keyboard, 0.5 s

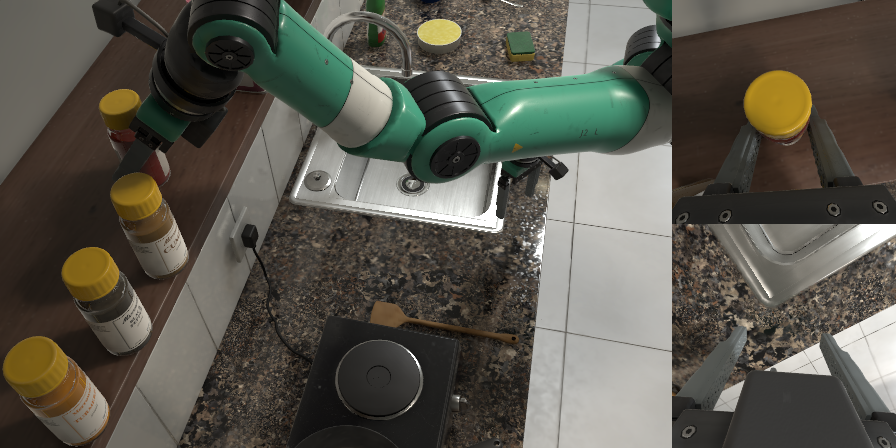R 289 1130 963, 0 100 0, 78 0 62, 80. L -242 475 492, -59 78 23, 36 0 93, 42. Base. Camera 1224, -7 77 63, 100 8 0

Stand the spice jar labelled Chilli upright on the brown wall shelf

L> z20
